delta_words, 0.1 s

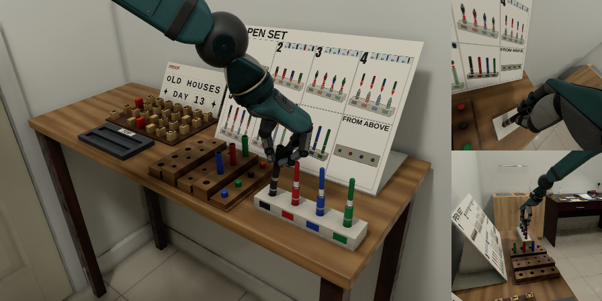R 73 341 578, -12 98 18, 98 15 -15, 3, tips 16 33 124, 24 52 126, 6 51 123. Camera 1257, -3 48 87, 100 7 0

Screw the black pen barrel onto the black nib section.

R right 3 down 1 near 4 tipaway 0 close 3t502516495i498492497m500499499
